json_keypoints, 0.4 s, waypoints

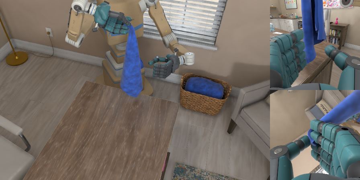R 601 -236 1343, 48 76 -43, -61 -5 -79, 0, tips 0 -23 177, 43 0 182, 14 0 182, -14 0 182, -43 0 182. L 637 -47 983, -12 -99 3, -99 12 0, 49, tips 0 39 180, 43 -36 183, 14 -36 183, -14 -36 183, -43 -36 183. Camera 1728 -751 2145, -61 31 -73, 45 89 0
{"right": {"points": [543.5, -327.9, 1393.9, 607.6, -235.7, 1350.4, 595.3, -236.8, 1334.6], "thumb": [0.0, -22.9, 177.0], "index": [42.7, -0.3, 182.0], "middle": [14.2, -0.2, 182.1], "ring": [-14.2, -0.3, 182.0], "little": [-42.7, -0.3, 182.0]}, "left": {"points": [651.1, 71.9, 980.0, 602.4, -43.1, 983.4, 671.4, -51.4, 983.4], "thumb": [0.0, 39.1, 180.5], "index": [42.7, -36.2, 183.5], "middle": [14.2, -36.2, 183.5], "ring": [-14.2, -36.2, 183.5], "little": [-42.7, -36.2, 183.5]}}

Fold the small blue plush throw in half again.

{"right": {"points": [543.6, -328.0, 1393.9, 607.6, -235.7, 1350.6, 595.4, -236.8, 1334.8], "thumb": [0.0, -9.1, 172.0], "index": [42.7, -6.7, 178.7], "middle": [14.2, -6.4, 178.6], "ring": [-14.2, -6.7, 178.7], "little": [-42.7, -6.7, 178.7]}, "left": {"points": [651.1, 71.7, 980.0, 602.3, -43.3, 983.4, 671.4, -51.5, 983.4], "thumb": [0.0, 39.2, 180.4], "index": [42.7, -36.3, 183.4], "middle": [14.2, -36.3, 183.4], "ring": [-14.2, -36.3, 183.4], "little": [-42.7, -36.3, 183.4]}}
